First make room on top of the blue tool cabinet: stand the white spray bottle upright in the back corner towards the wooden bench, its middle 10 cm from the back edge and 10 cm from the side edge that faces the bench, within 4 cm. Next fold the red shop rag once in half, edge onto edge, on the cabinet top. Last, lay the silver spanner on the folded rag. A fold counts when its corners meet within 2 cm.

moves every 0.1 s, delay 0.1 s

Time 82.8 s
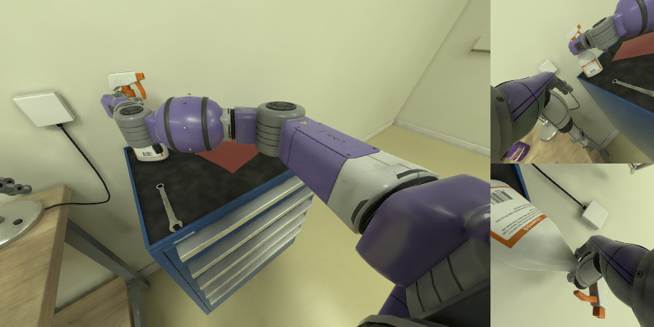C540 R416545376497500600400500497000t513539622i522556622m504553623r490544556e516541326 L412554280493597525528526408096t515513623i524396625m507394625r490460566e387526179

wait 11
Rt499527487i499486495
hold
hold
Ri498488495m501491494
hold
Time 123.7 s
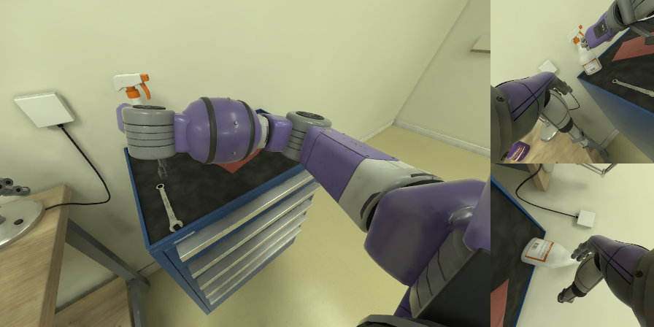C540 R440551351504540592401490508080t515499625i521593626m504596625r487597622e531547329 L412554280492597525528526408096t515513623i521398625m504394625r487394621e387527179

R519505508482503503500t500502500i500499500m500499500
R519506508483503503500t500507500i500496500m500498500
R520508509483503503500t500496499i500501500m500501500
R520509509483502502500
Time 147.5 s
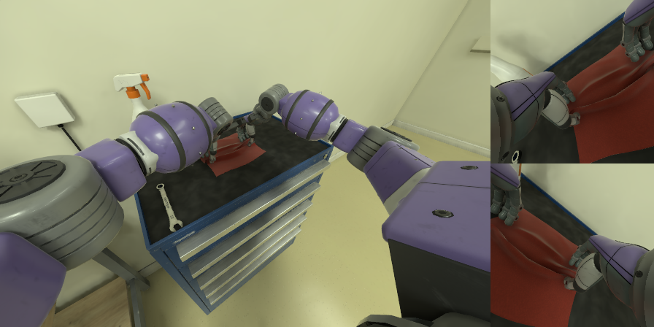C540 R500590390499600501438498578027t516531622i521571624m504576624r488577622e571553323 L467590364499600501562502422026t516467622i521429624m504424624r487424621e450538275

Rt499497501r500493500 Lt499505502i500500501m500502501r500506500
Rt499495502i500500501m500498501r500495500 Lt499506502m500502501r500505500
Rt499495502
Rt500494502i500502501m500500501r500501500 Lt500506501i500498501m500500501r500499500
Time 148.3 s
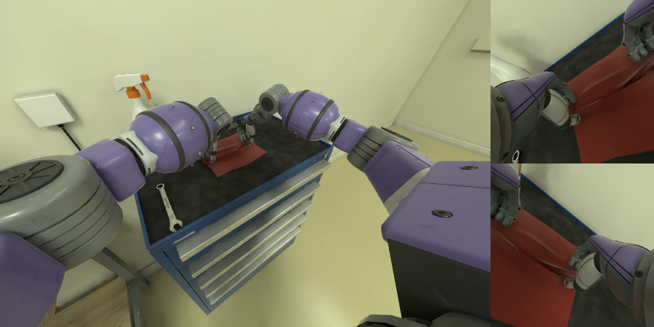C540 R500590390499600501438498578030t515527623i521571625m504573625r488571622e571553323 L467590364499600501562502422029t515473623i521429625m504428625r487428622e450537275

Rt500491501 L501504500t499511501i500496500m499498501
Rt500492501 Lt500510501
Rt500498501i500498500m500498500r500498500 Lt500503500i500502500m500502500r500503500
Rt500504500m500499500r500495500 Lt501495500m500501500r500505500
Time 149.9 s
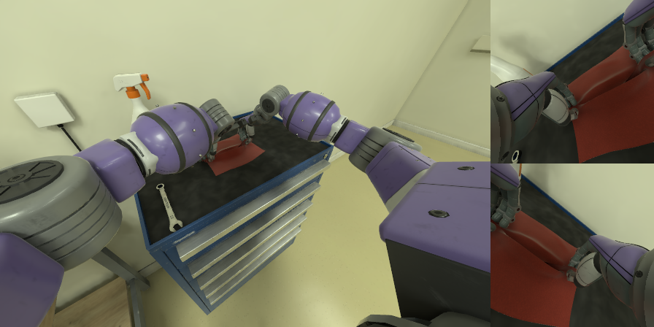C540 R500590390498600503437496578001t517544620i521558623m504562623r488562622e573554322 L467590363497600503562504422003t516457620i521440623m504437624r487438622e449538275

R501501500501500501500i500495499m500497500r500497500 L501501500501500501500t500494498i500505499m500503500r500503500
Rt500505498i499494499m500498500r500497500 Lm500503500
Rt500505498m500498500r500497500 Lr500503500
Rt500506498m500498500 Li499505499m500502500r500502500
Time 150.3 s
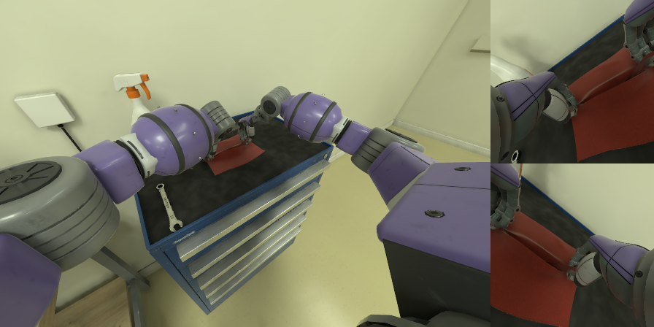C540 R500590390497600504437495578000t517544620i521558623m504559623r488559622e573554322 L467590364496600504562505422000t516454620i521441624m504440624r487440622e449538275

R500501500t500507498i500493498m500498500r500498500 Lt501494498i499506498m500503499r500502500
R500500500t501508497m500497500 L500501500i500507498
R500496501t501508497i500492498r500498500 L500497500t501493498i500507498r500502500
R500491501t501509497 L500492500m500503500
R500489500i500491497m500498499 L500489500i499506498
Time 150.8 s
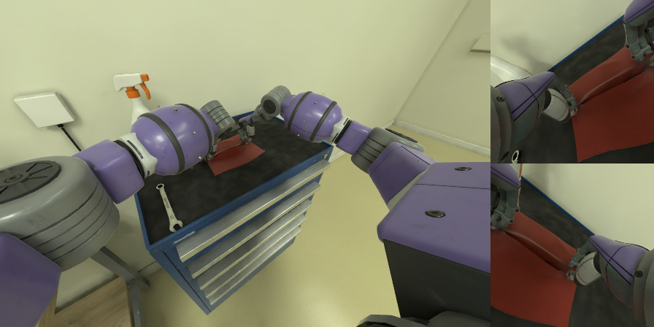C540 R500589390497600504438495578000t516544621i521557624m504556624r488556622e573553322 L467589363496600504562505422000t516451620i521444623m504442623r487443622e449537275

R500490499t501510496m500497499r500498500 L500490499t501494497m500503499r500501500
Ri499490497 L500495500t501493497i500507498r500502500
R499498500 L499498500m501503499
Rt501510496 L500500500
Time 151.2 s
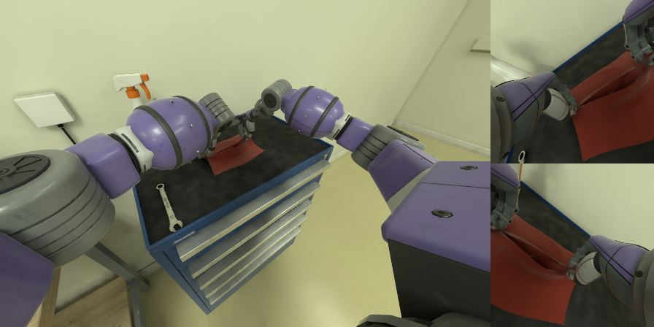C540 R500586390497600504438495578000t516544621i521557625m504555624r488554622e573552322 L467586363496600504562505422000t516452620i521443624m504443624r487444622e448536275

R500500500t501511496r500499500 L500500500i499508497
Ri500490496m500497499 Lt501492497m500503499
hold
Rt501512495i500489496r500499500
Lr500501500
L500501500
L500505500
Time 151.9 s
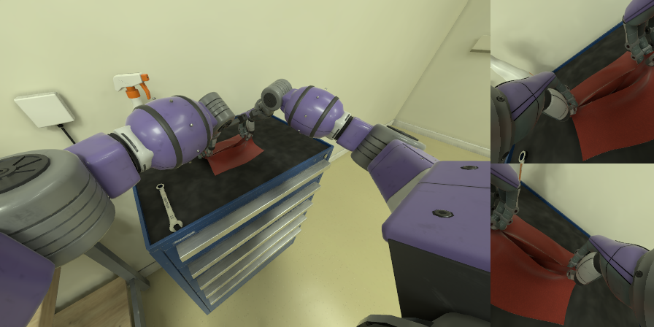C540 R500586390497600504437495578000t516545622i522556625m504555624r488552622e573552322 L467586363496600504562505422000t516452621i521444624m504443624r487446622e448535275

L500509500
L500511500
L500510500
L500506500t501497499i500505498m500502499r500498500
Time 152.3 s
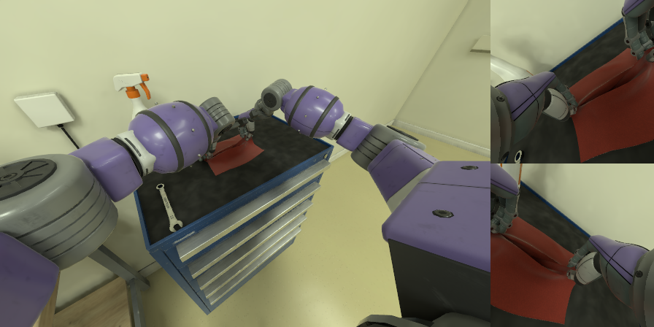C540 R500586390497600504438495578000t516545622i522556625m504555624r488552622e573552322 L467590363496600504562505422000t516452621i521444624m504443624r487446622e449538275

Lt500508502i500499500m500498500r500494500
Lt500515504i500496501m500496501r500492500
Lt499517504i500495501m500495501
Lt499516503i500495501m500495501
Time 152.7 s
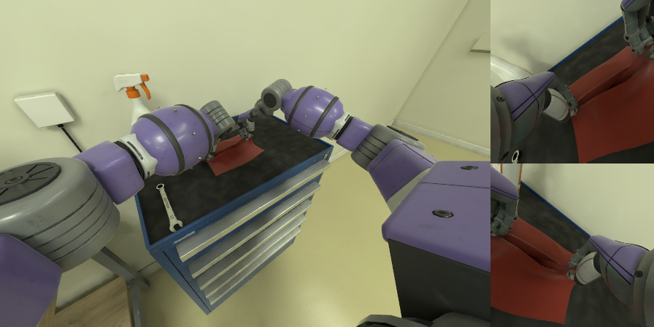C540 R500586390497600504437495578000t516545622i522556625m504555624r488552622e573552322 L467590364496600504562506422000t516457622i521442625m504441624r487440621e449538275

Lt499516503i500496501m500496501r500498500
L501503500499500499500t500517502i500497500m500497500r500497500
L501504500t500517502m500498500r500497500
L501504500499500499500t501518502i500496500m500496500r500495500
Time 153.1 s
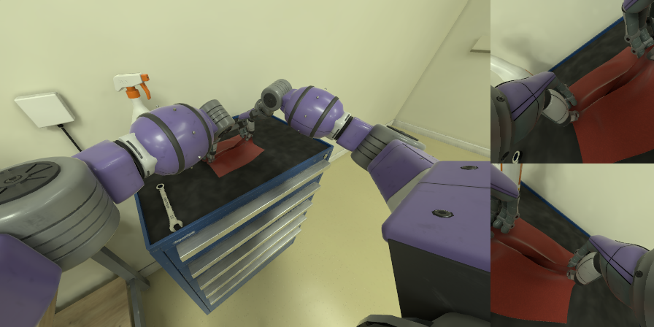C540 R500586390497600504437495578000t516545622i522556625m504555624r488552622e573552322 L467590364497600504562505422017t515468623i521437625m504437625r487437621e449538275

L501504499498500499500t501516502
Lt501517501i500495500m500495500r500495500
L501505500499500499500
Lt500514500i500495500m500495500r500495500
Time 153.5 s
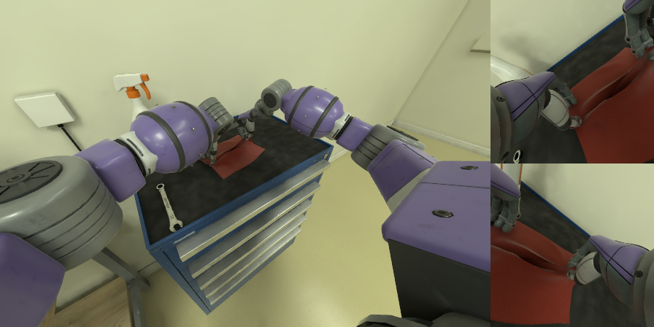C540 R500586390497600504437495578000t516545622i522556625m504555624r488552622e573552322 L467589364498600502562502422033t515480624i521432625m504432625r487431622e450538275

L500505500499500499500i500496500m500496500r500496500
Lt500511500i500495500m500495500r500495500
Li500495500m500495500r500495500
Lt500508500i500495500m500495500r500495500
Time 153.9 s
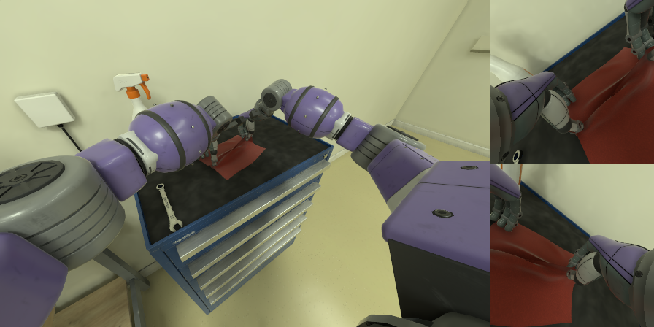C540 R500586390497600504437495578000t516545622i522556625m504555624r488552622e573552322 L467590364500600500562500422047t515489624i521427625m504427625r487426622e450538275

Lt500507500i500495500m500495500r500495500
Li500495500m500494500r500495500
Lt500506500i500495500m500494500r500495500
Lt500506500i500495500m500494500r500496500
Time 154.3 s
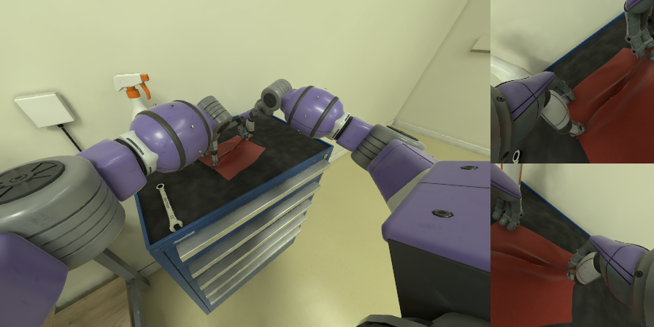C540 R500586390497600504437495578000t516545622i522556625m504555624r488552622e573552322 L467590364500600500562500422056t515492624i521422625m504422625r487421622e450538275

Lr500497500
Lt499504500m500498500
Lt499502500
Lt499496500i500503500m500501500r500504500
Lt500488500i500506500m500503500r500506500
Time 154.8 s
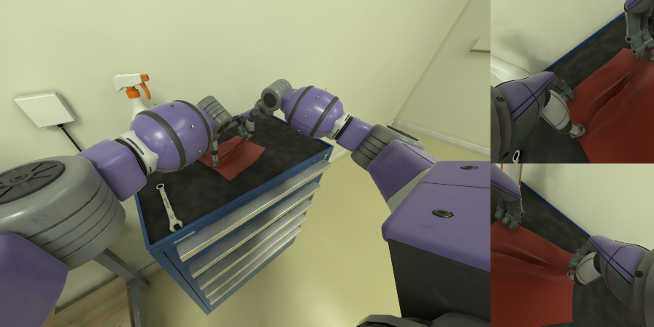C540 R500586390497600504437495578000t516545622i522556625m504555624r488552622e573552322 L467590364500600500562500422063t516494624i521417625m504416625r487416622e450538275

L500505500t500481499i500509499m500505499
Li500508499m500505499r500504500
Lt500488500m500504500r500505500
Lt500506501i500494501m500498501r500496500
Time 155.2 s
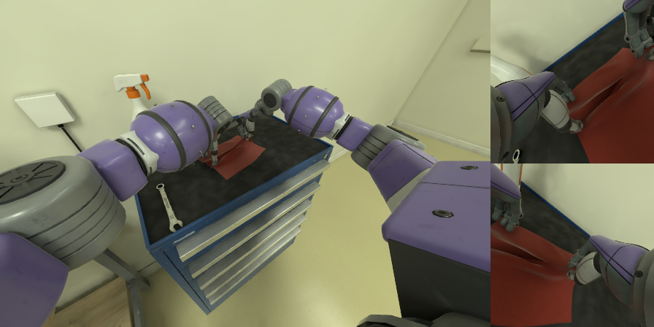C540 R500586390497600504438495578000t516545622i522556625m504555624r488552622e573552322 L467590363500600500562500422042t515480624i521426624m504421624r487423622e450538275

Lt500513501i500490501m500495501r500493500
Lt501514501
Lt500514500
Lt500513500
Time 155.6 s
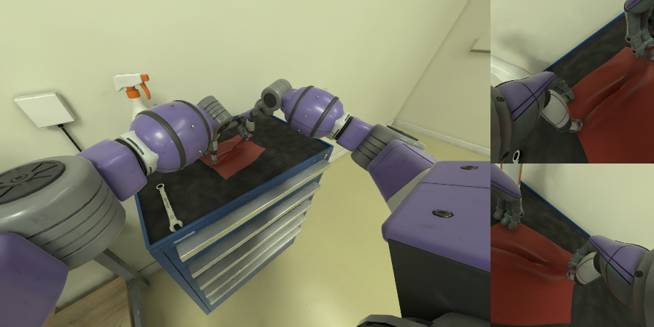C540 R500586390497600504438495578000t516545622i522556625m504555624r488552622e573552322 L467590364500600500562500422052t515485624i521418625m504418625r487417622e450538275

hold
Lt500508500
Lm500499500
Lt500505500
Lt500503500
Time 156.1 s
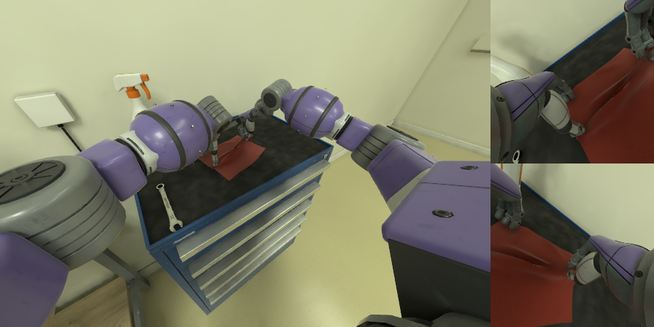C540 R500586390497600504437495578000t516545622i522556625m504555624r488552622e573552322 L467590364500600500562500422062t515493624i521417625m504417625r487417622e450538275

Lt500502500
hold
Lt500501500
L500503500t499500500
L500499500
L500494500t500499500
L500489499501500501500
R500500500 L501486498t500497500
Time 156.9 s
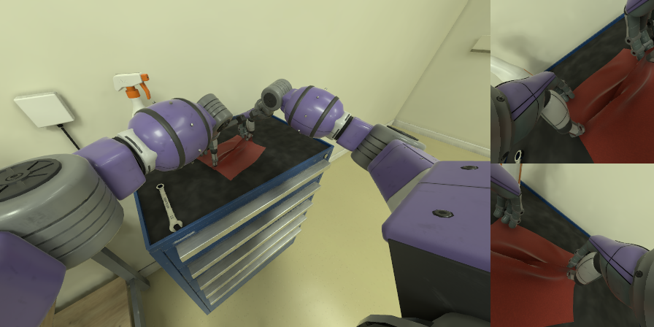C540 R500586390497600504438495578000t516545622i522556625m504555624r488552622e573552322 L467587363500600501562501422061t515493624i521417625m504417625r487417622e449536275

L501487498
L502490499
L501495499
hold
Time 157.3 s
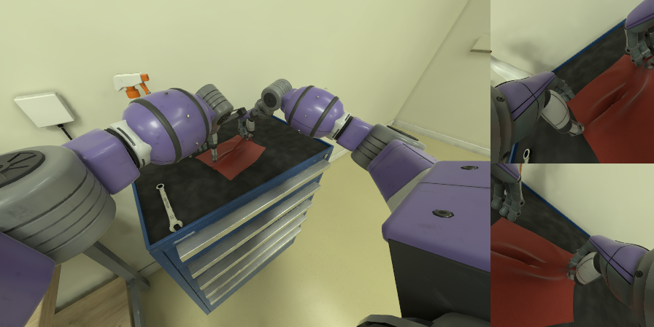C540 R500586390497600504438495578000t516545622i522556625m504555624r488552622e573552322 L467583362499600501562501422059t515490624i521417625m504417625r487417622e448534275

hold
hold
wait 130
L506503497500497500500t500495500i500505500m500505500r500505500
L512507493500493500500
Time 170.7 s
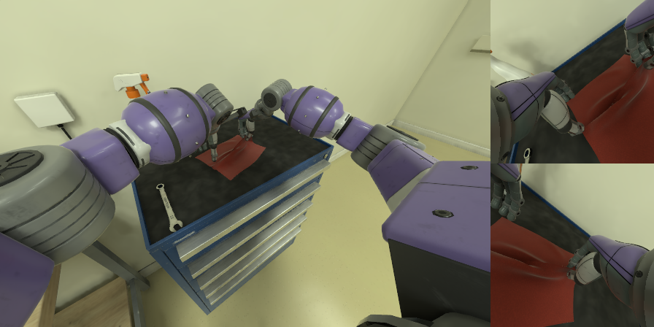C540 R500586390497600504437495578000t516545622i522556625m504555624r488552622e573552322 L468583362499600501564501423057t515490624i521418625m504417625r487417622e449535275

L514509492500492500500t500495500i500505500m500505500r500505500
L512509492500493500500t500496500i500504500m500504500r500504500e509501502
L509510494500495500500t500498500i500501500m500501500
L505510497t500492499i500505499m500502499
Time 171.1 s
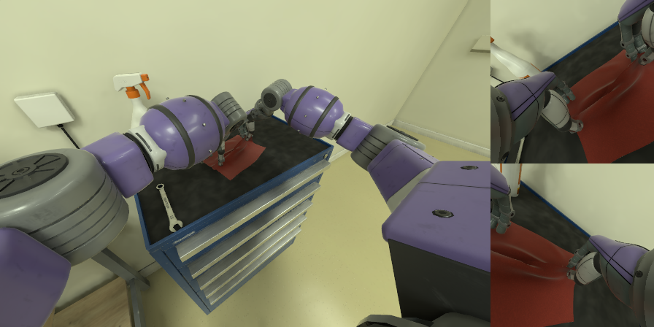C540 R500586390497600504437495578000t516545622i522556625m504555624r488552622e573552322 L473587359499600501571501430047t515484624i521423625m504423625r487423622e452536275

L501509499t499500500i500501500m500500501
L500507500t500497500i500502500m500501500
L498504502t500501500r500499500
L497503503499501500500t500503500i500498500m500498500r500498500
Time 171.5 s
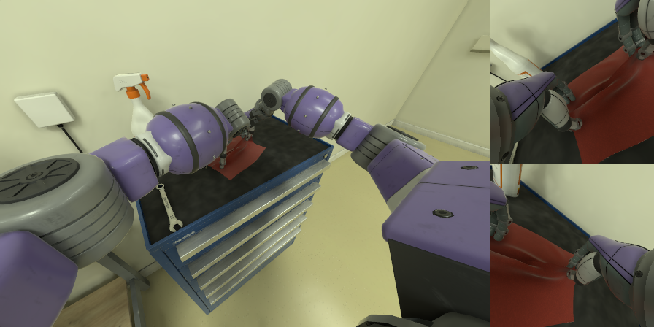C540 R500586390497600504437495578000t516545622i522556625m504555624r488552622e573552322 L474590359499600501572501430042t515481624i521425625m504424625r487424622e453537276

L496503504500502500500t500505500i500494500m500495500r500495500
L495503504t500503500i500495500m500497500r500498500
L495503504500501500500t500506500i500492500m500493500r500495500
L496503504500502500500t500503500i500495500m500496500r500498500
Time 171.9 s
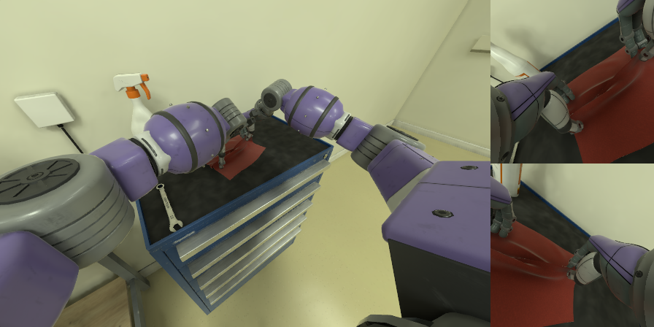C540 R500586390497600504437495578000t516545622i522556625m504555624r488552622e573552322 L472590360500600501570501429053t515488624i521420625m504420625r487420622e453538276

L496503504500502501500t500506501i500491500m500491501r500494500
L495503504500502501500t500503501i500494500m500495501r500497500
L495503504t500506501i500492500m500491501r500494500
L495503504500501500500t500504500i500498500m500493500
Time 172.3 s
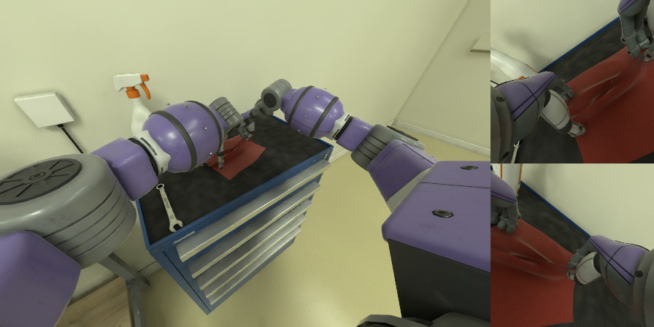C540 R500586390497600504437495578000t516545622i522556625m504555624r488552622e573552322 L471590362499600501568501427066t515494625i521412625m504414625r487415622e454538276

L495504504500502500500t500505499i500498500m500491499r500494500
L496503504t499503499
L497500503t499497500i500502500m500501500r500502500
L499496501t500490501i500505500m500505500r500506500
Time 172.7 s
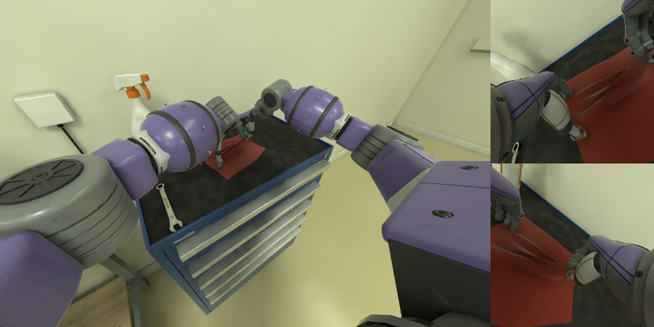C540 R500586390497600504437495578000t516545622i522556625m504555624r488552622e573552322 L469590363499600500567501426077t515500624i521410625m504407624r487409622e454538276

L499490501t500483501i500509501m500508501
L500486500t501479499i500512500m500509500r500505500
L501487500t501481498i500512499m500509500r500505500
L500490500t500504499i500499499m500503500r500502500
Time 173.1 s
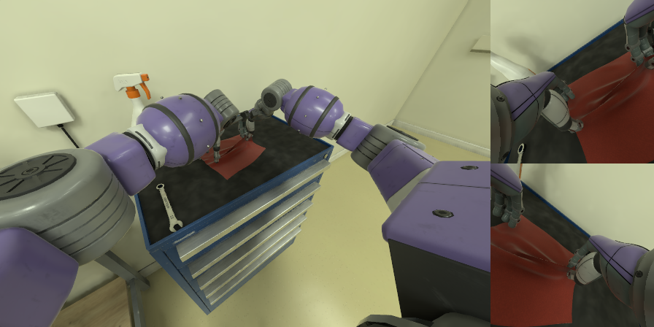C540 R500586390497600504437495578000t516545622i522556625m504555624r488552622e573552322 L469585363499600501567501426043t516478624i521423625m504417625r487417622e454535276

Lt499510500i500495500m500501500
Lt499512501
L500500500
hold
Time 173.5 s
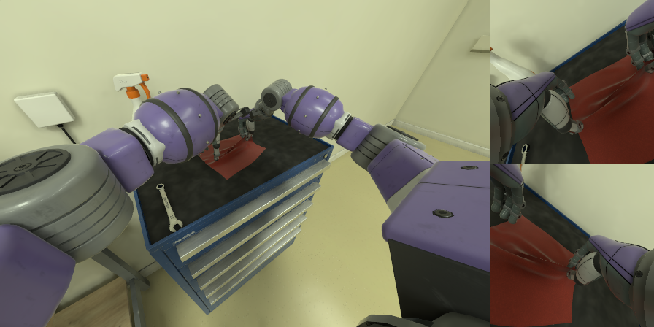C540 R500586390497600504438495578000t516545622i522556625m504555624r488552622e573552322 L469584363499600501567501426056t515489624i521418625m504418625r487418622e454535275

Lt500498500i500501500m500501500r500501500
L502505500501501499500t500497500m500500501r500503500
L504511501502503498500t500491499i500504500m500502500
L503513501502503498500t500497500i500503500m500503500
L502512500t500494500i500504500
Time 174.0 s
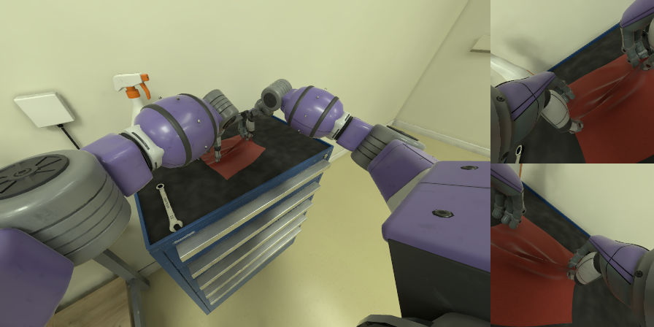C540 R500586390497600504437495578000t516545622i522556625m504555624r488552622e573552322 L470587364501600503565501424049t515484624i521420625m504419625r487420622e452536275

L501511500t500502500i500501500
L501508500500501500500t500502500
L500505500i500499500
Lt500503500
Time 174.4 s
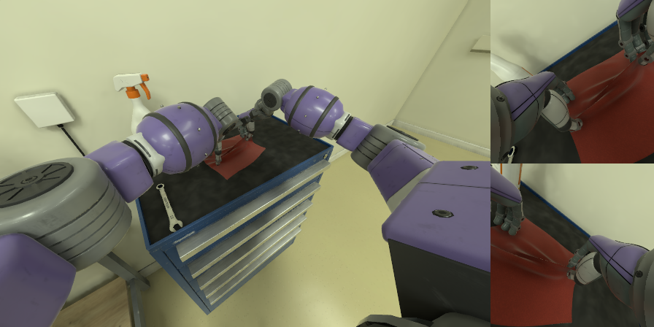C540 R500586390497600504437495578000t516545622i522556625m504555624r488552622e573552322 L470590364502600503564501423046t515482624i521422625m504422625r487421622e452539275

Lt500500501i500502500m500503500r500503500
Lt500495500i500504500m500501500r500507500
Lt501487499i500508499m500503500
Lt501481496i500511498m500505499r500505500
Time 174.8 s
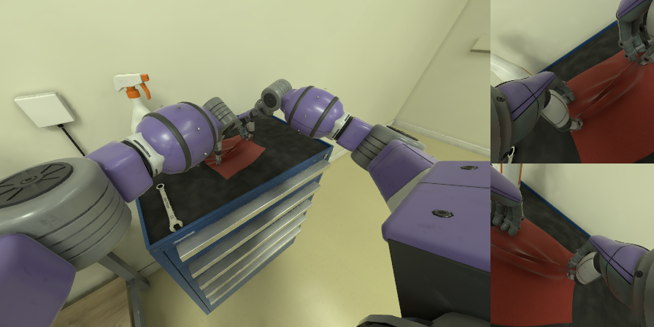C540 R500586390497600504438495578000t516545622i522556625m504555624r488552622e573552322 L470590364502600503564501423042t515481624i521425625m504423625r487425622e452539275

Lt501481496i500510498m500506499r500503500
Lt501487497i500508499m500507500r500504500
Lt500497500i500503500r500505500
Lt499503502r500505500
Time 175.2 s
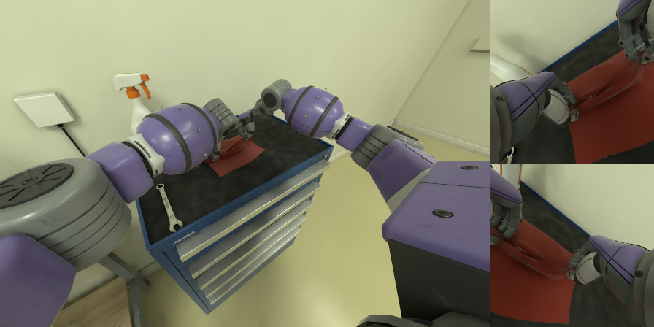C540 R500586390497600504437495578000t516545622i522556625m504555624r488552622e573552322 L470590364501600503564502423013t517461620i521436623m504430623r487430622e452539275

Lt499505502i500499501r500504500
Lt499507502i500498501r500501500
Lt499510503i500497502m500501502r500499500
L501502500500500500500t500504501i500497501m500498501r500502500
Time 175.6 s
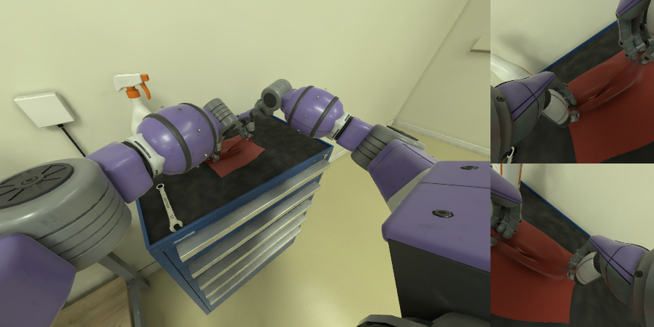C540 R500586390497600504437495578000t516545622i522556625m504555624r488552622e573552322 L470590364501600503564502423017t516466622i521436624m504432624r487434622e452539275

L501503500501500500500t500496500i500501500m500500501
L501503499501500501500t501487496i500507498m500503499r500503500
L500503499501500501500t502484495i500510497m500504499
L500503500501500501500t501487496m500504499r500502500
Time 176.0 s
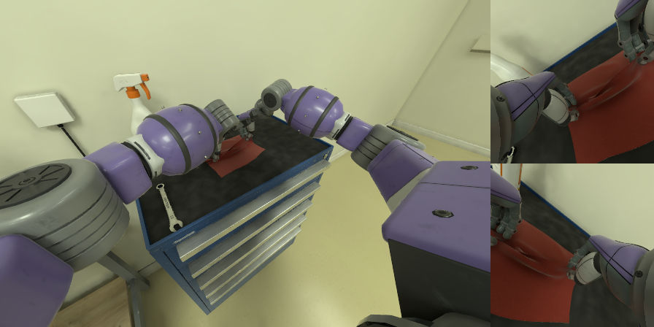C540 R500586390497600504437495578000t516545622i522556625m504555624r488552622e573552322 L470590364500600505564504423005t516458620i521440623m504435624r487436622e451539275

Lm500503500
Li499504499r500502500
Lt501495498i499505499m500502500
L500501500500499500500t501494498i499506499m500502500r500502500
Lm500502500
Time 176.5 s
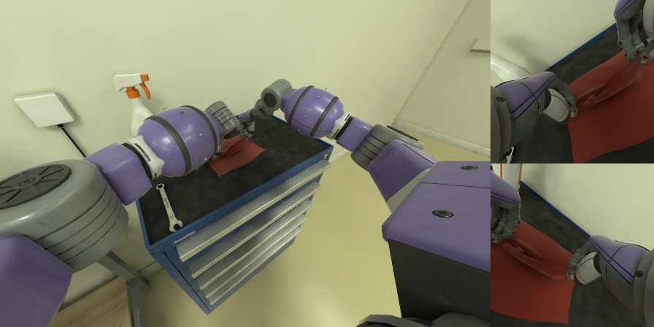C540 R500586390497600504437495578000t516545622i522556625m504555624r488552622e573552322 L470590364499600506564505423001t516455620i521441623m504437623r487439622e451539275

L498498498t501493497i500507498m500502500r500502500
L496493496499501501500t501492497m500502500r500502500
L494490496498501502500i500508498
L496490496
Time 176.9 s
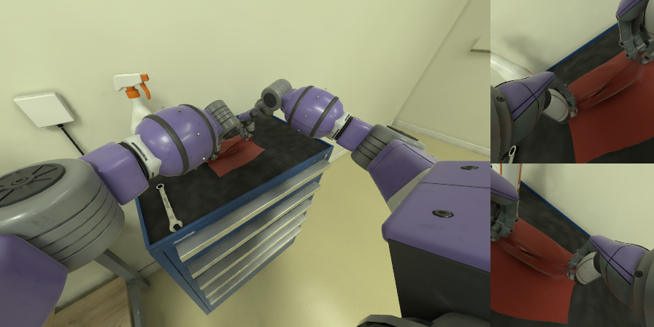C540 R500586390497600504437495578000t516545622i522556625m504555624r488552622e573552322 L469588363498600505564505423000t516455620i521441624m504440623r487441622e449538275

L497492497499500501500t501492497m500501500r500501500
Lt501491497i499509497m500502500r500501500
Lr500502500
hold
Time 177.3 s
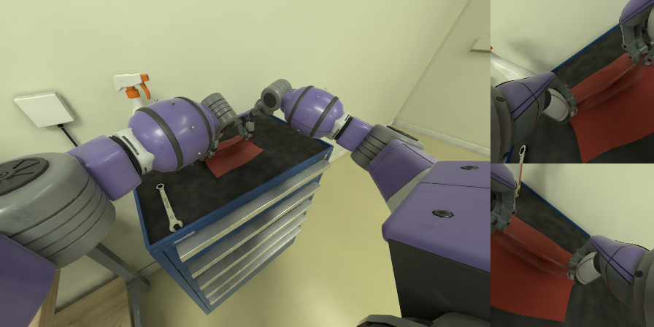C540 R500586390496600504437495578000t516545622i522556625m504555624r488552622e573552322 L468586362497600504564505423000t516454621i521441625m504442624r487442622e448536275

Lt501490496i500510497m500501500
Lr500501500
hold
Lt501490496i499511496m500502499r500501500
hold
R501491500501500501500 L500492500501500501500
R501479500502499502500 L500480499502500502500
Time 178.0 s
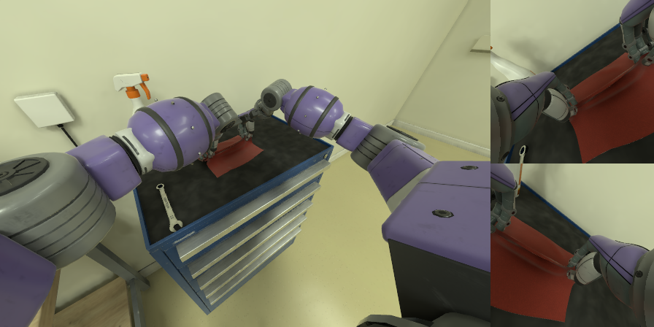C540 R500584390496600504437494578000t516545622i522556625m504555624r488552622e573552322 L469584362496600505564506423000t516454621i521441625m504443623r487444622e448536274

R502470500504499502500 L500470499503500503500e496482499
R502465500505499503500 L500465499504500504500e496479498
R505469497505498504500 L504471495505500504500e494483498
R510478491505498505500 L508479490506500504500
